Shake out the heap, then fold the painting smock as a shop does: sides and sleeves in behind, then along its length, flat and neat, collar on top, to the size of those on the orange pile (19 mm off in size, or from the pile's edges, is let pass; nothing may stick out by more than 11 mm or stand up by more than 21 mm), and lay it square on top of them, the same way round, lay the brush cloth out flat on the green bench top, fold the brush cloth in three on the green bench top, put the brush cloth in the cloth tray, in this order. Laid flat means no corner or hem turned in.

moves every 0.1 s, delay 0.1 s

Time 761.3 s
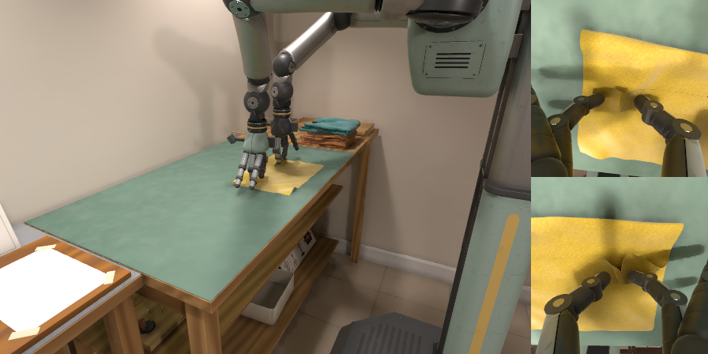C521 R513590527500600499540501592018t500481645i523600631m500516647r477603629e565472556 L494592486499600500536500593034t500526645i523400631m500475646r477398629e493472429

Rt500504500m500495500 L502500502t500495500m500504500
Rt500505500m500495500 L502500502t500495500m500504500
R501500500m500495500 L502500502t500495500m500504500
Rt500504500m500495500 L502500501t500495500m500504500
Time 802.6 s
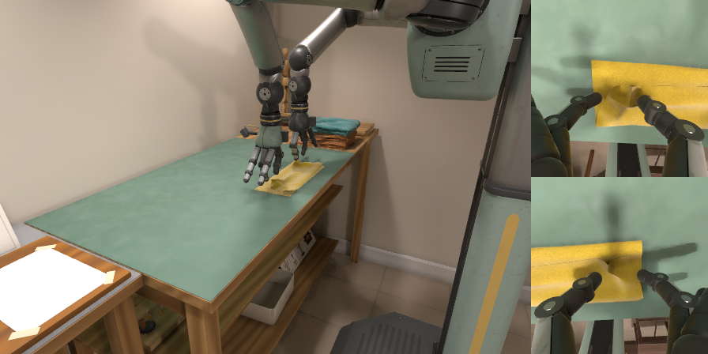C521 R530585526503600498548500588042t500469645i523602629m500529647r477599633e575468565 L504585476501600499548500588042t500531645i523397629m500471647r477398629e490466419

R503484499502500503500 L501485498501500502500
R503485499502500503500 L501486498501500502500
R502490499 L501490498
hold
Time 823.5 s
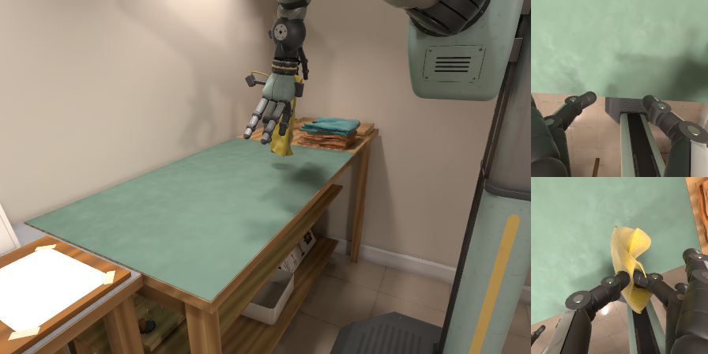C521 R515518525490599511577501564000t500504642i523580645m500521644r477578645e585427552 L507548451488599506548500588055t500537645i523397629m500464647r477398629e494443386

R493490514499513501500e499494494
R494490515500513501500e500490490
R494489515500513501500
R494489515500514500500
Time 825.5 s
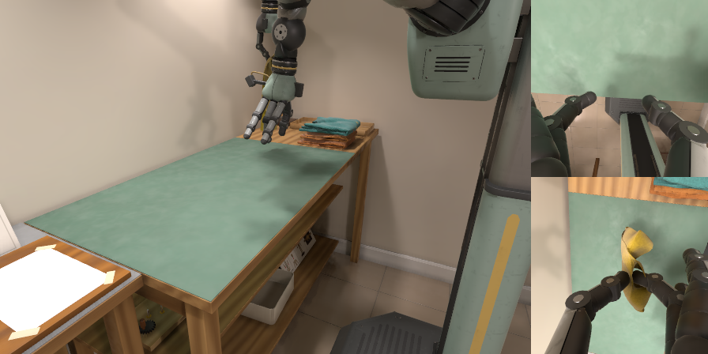C521 R502506566494598517594511468000t500504642i523580645m500521644r477578645e581427549 L507548452488599506548501588055t500537645i523397629m500464647r477398629e494443386

R498497518501511502500
R499498510501507501500
R500499503
hold
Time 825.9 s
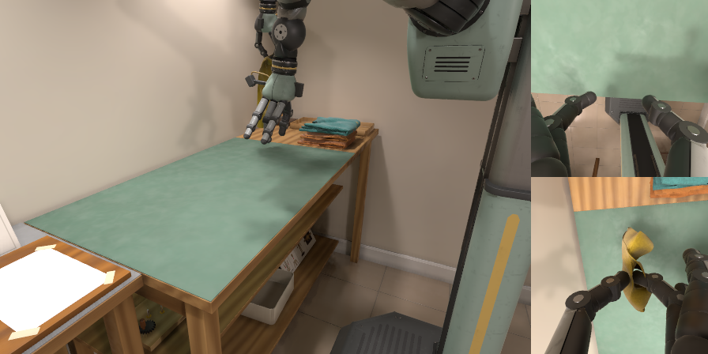C521 R501505573494598519588514454000t500504642i523580645m500521644r477578645e579429549 L507548452488599506548501588055t500537645i523397629m500464647r477398629e494443386

hold
hold
hold
hold
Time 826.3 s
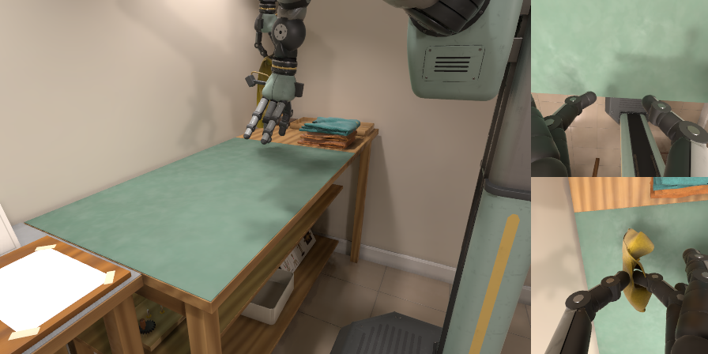C521 R501505573494598519588514454000t500504642i523580645m500521644r477578645e578429549 L507548452488599506548500588055t500537645i523397629m500464647r477398629e494443386

R501498499
hold
hold
hold
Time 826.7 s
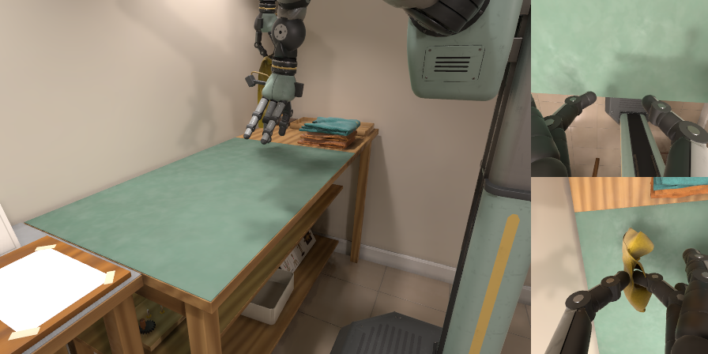C521 R500505573494598519588514454000t500504642i523580645m500521644r477578645e578429548 L507548452488599506548500588055t500537645i523397629m500464647r477398629e494443386

hold
hold
hold
hold
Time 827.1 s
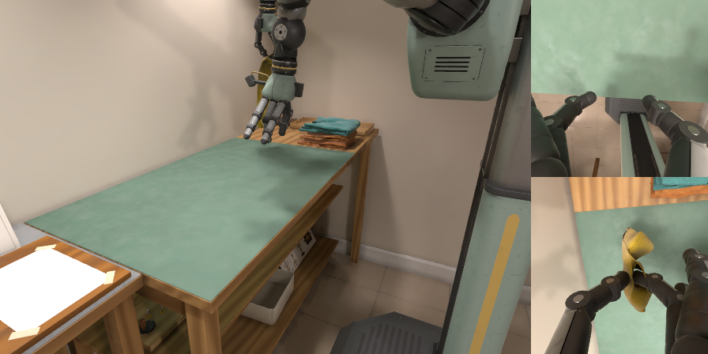C521 R501505573494598519588514454000t500504642i523580645m500521644r477578645e578429548 L507548452488599506548500588055t500537645i523397629m500464647r477398629e494443386

hold
hold
hold
hold
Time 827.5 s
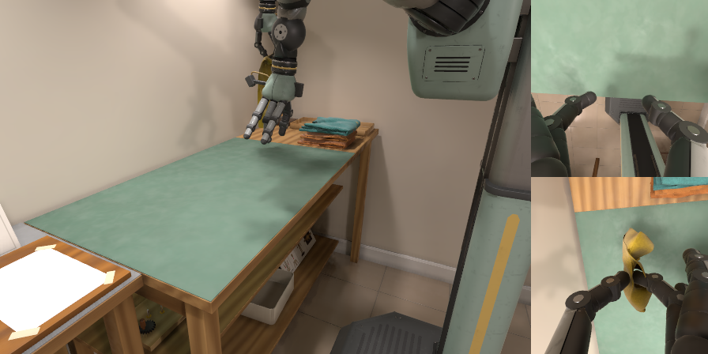C521 R501505573494598519588514454000t500504642i523580645m500521644r477578645e578429548 L507548452488599506548500588055t500537645i523397629m500464647r477398629e494443386

hold
hold
hold
B500495500
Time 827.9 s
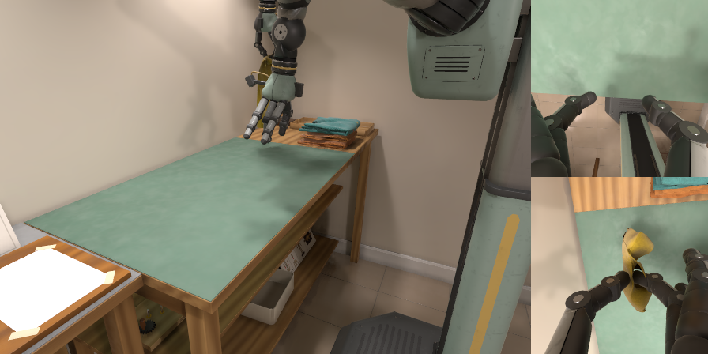C521 R501505573494598519588514454000t500504642i523580645m500521644r477578645e578429548 L507548452488599506548501588055t500537645i523397629m500464647r477398629e494443386

B500483500
B500469500
B500457500
B500448500
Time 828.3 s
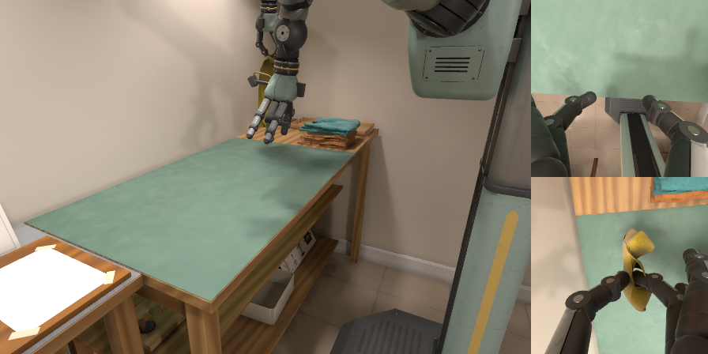C521 R503504577495598520588514454000t500504642i523580645m500521644r477578645e582429554 L509549456488599507548500588055t500537645i523397629m500464647r477398629e498443392

B499441500
B499439500
B500440500
B500446500
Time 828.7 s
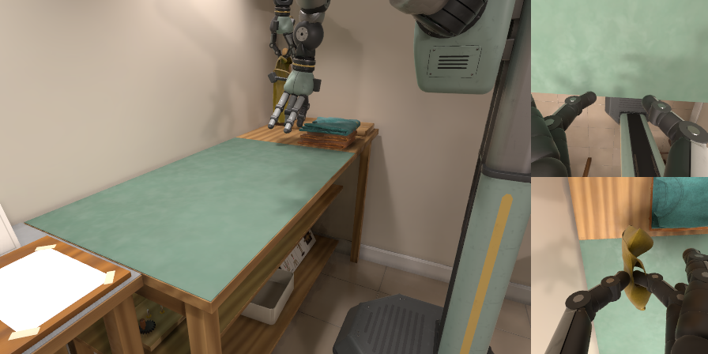C521 R516505601494598519588514454000t500504642i523580645m500521644r477578645e594429576 L522548480488599506548501587055t500537645i523397629m500464647r477398629e510443414

B500452500
B500463500
B500475500
B500489500
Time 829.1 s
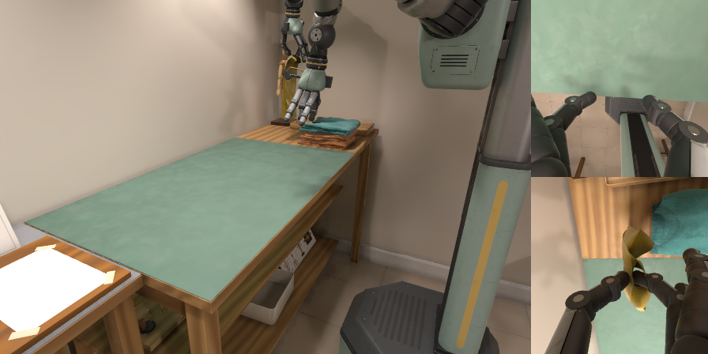C521 R527505620494598519588514454000t500504642i523580645m500521644r477578645e604429595 L533548499487599506548501588055t500537645i523397629m500464647r477398629e520443432

hold
hold
hold
hold
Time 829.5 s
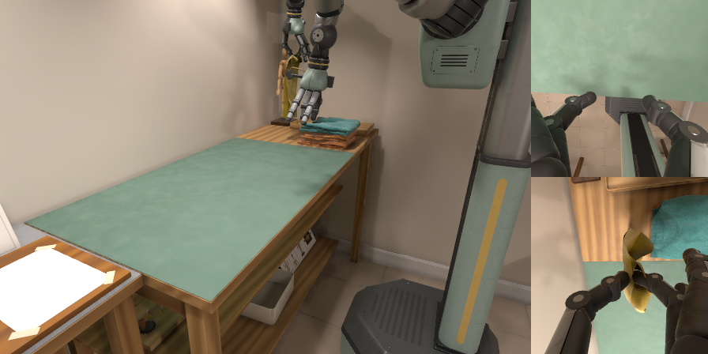C521 R527505621494598520588514454000t500504642i523580645m500521644r477578645e605429597 L534549500488599506548500588055t500537645i523397629m500464647r477398629e522443434

hold
hold
hold
hold
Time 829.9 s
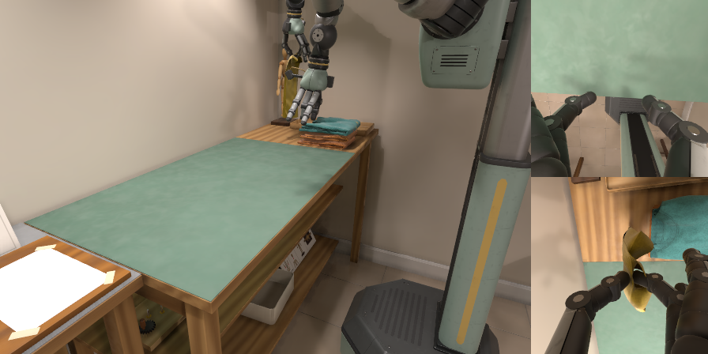C521 R528505622494598519588514454000t500504642i523580645m500521644r477578645e606429597 L534548501488599506548501588055t500537645i523397629m500464647r477398629e522443435

hold
hold
hold
hold
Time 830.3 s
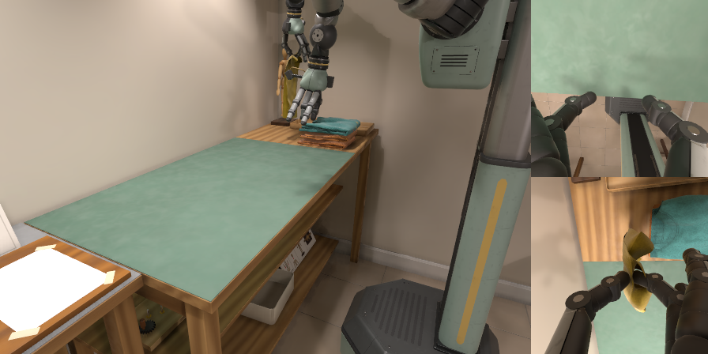C521 R528505622494598520588514454000t500504642i523580645m500521644r477578645e606429597 L534548500488599506548500588055t500537645i523397629m500464647r477398629e522443435

hold
hold
hold
hold
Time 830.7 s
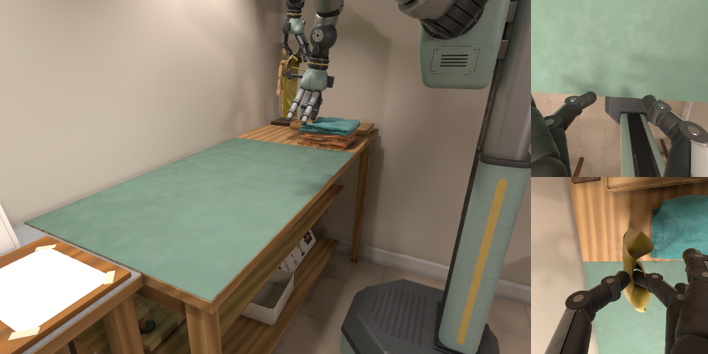C521 R528505622494598519588514454000t500504642i523580645m500521644r477578645e606429597 L534548500488599506548501588055t500537645i523397629m500464647r477398629e522443435

hold
hold
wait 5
R506500508
R511501516
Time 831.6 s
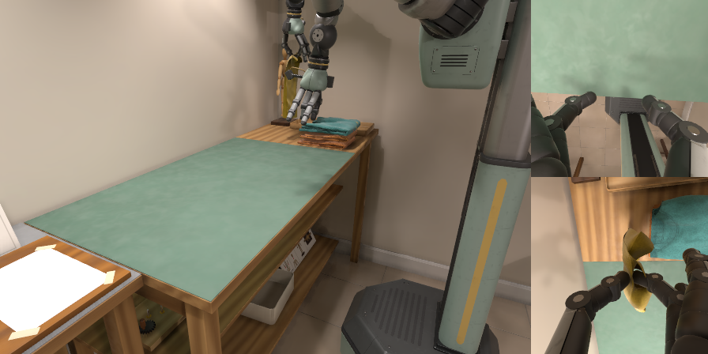C521 R528505622494598519588514454000t500504642i523580645m500521644r477578645e606429597 L534548500488599506548500588055t500537645i523397629m500464647r477398629e522443435

R513501519
R513501519
R512501518
R512500518
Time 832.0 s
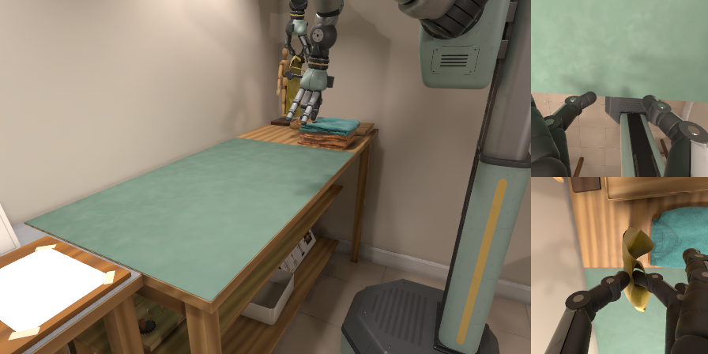C521 R532505630494598519588514454000t500504642i523580645m500521644r477578645e609430601 L534548500488599506548501588055t500537645i523397629m500464647r477398629e522443435

R512500518501500500500
R512501518
R513502518
R513501518
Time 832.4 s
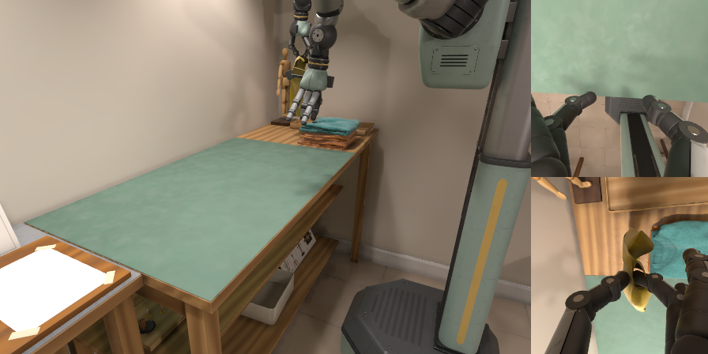C521 R537506638494598520588514454000t500504642i523580645m500521644r477578645e613430605 L534548500488599506548500588055t500537645i523397629m500464647r477398629e522443435

R512501517
R512501517501501499500
R512501518
R513502518
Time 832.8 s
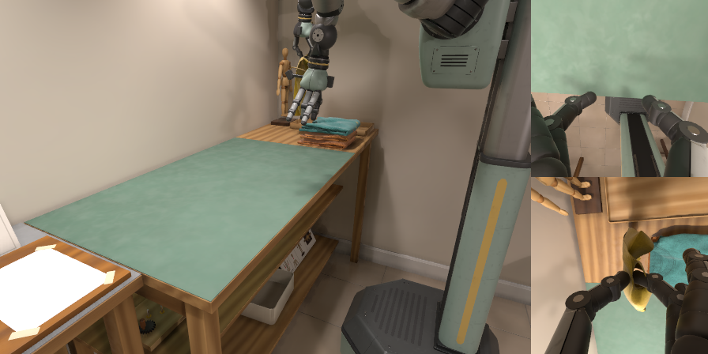C521 R542507646495598521588514454000t500504642i523580645m500521644r477578645e616431608 L534548500488599506548501588055t500537645i523397629m500464647r477398629e522443435

R512503518
R512503518
R513504518
R513504518501500500500
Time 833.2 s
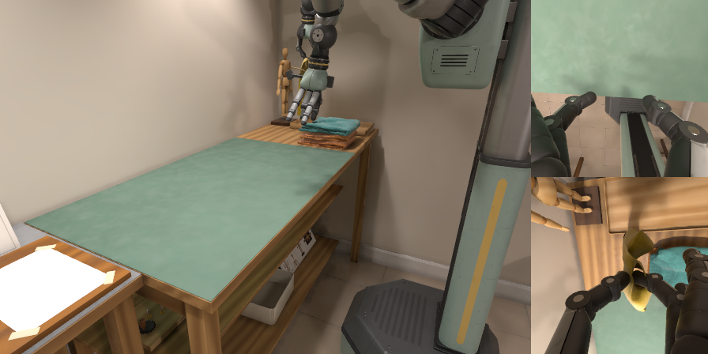C521 R547509655495598521588514454000t500504642i523580645m500521644r477578645e619433611 L534548500488599506548501588055t500537645i523397629m500464647r477398629e522443435

R512504518
R512504518
R513504518
R513504518501500500500
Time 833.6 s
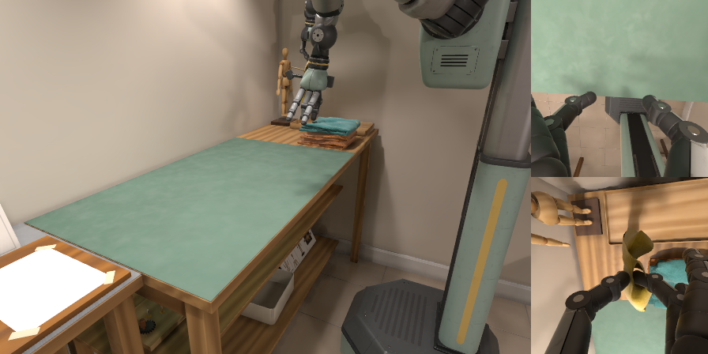C521 R552511663496598521588514454000t500504642i523580645m500521644r477578645e622435614 L534548500488599506548501588055t500537645i523397629m500464647r477398629e522443435

R513505518
R512504517
R508502510
hold
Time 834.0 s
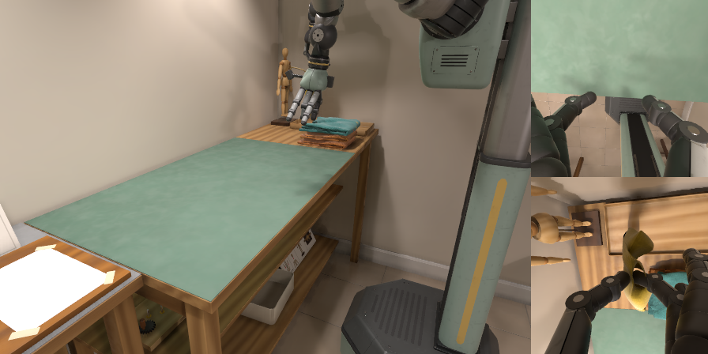C521 R557513672496597522588514454000t500504642i523580645m500521644r477578645e624437616 L534548500488599506548501588055t500537645i523397629m500464647r477398629e522443435

hold
hold
hold
hold
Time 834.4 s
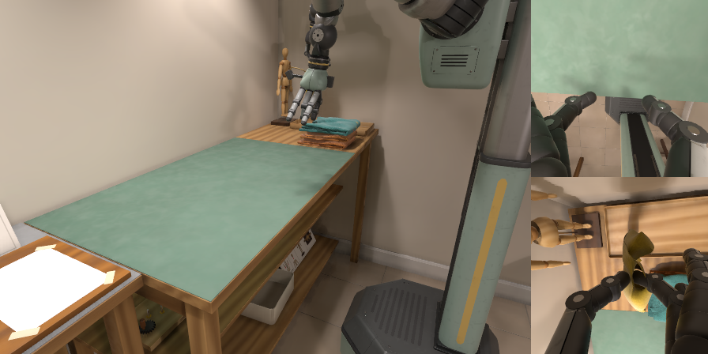C521 R558514672496597522588514454000t500504642i523580645m500521644r477578645e624437616 L534548500488599506548501588055t500537645i523397629m500464647r477398629e522443435

R501499498
hold
hold
hold
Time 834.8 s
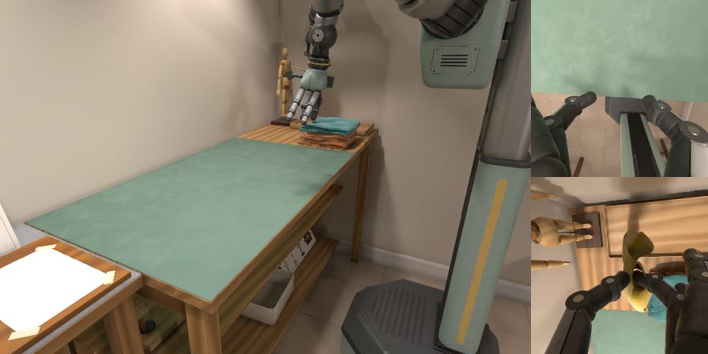C521 R558514672496597522588514454000t500504642i523580645m500521644r477578645e624437616 L534548500488599506548501588055t500537645i523397629m500464647r477398629e522443435

hold
hold
hold
hold
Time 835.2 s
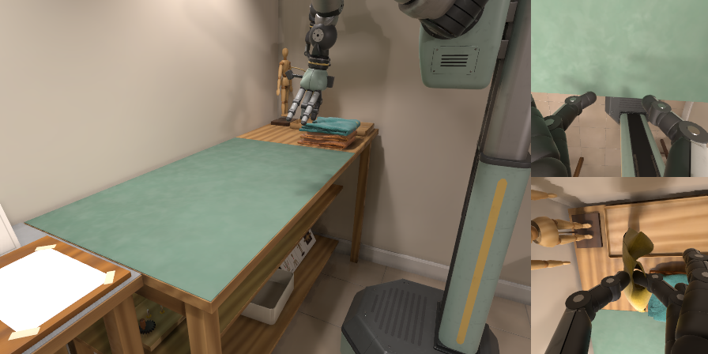C521 R558513672496597522588514454000t500504642i523580645m500521644r477578645e624437616 L534548500488599506548501588055t500537645i523397629m500464647r477398629e522443435

hold
hold
R500501505501500500500 L498489498
R499504512501499501500 L495478496
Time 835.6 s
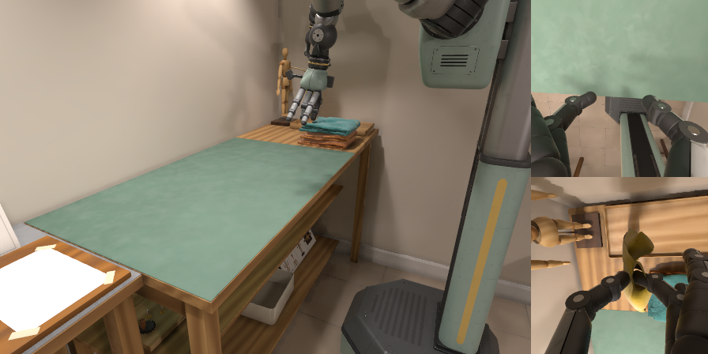C521 R558514672496597522588514454000t500504642i523580645m500521644r477578645e624437616 L534548500488599506548501588055t500537645i523397629m500464647r477398629e522443435

R499505515502499502500e492514504 L494474495
R499504515502500502500 L494474495
R499504515502500502500 L494474495
R498504516502499502500e489515502 L494474495
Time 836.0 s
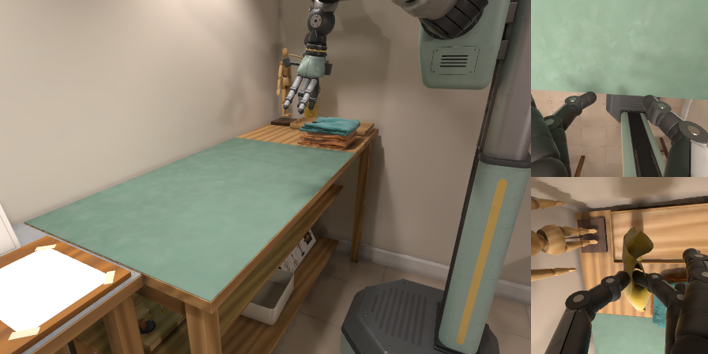C521 R557516679494597524588517455000t500504642i523580645m500521644r477578645e622441618 L531538499488599506548500588055t500537645i523397629m500464647r477398629e525438428

R498505516502499502500 L494475495
R498506515502500502500 L493474495e509489490
R499508509 L492473496
R500510502 L492473495
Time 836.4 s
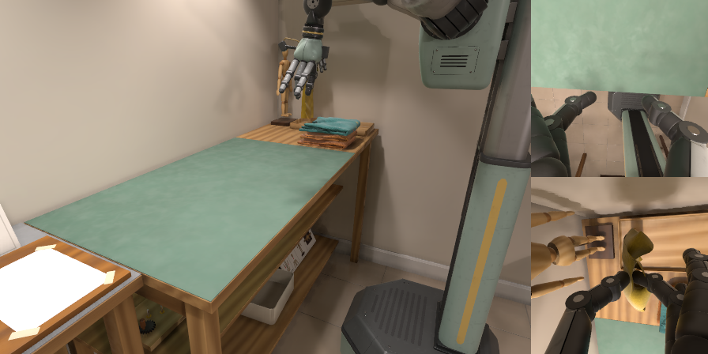C521 R555519686491596526588520456000t500504642i523580645m500521644r477578645e619446619 L528527497488599506548500588055t500537645i523397629m500464647r477398629e529434422

R500511499e495513503 L493473495e511487493
R500511498 L493474494e515482494
R501512499 L492473495
R501511498 L493474496
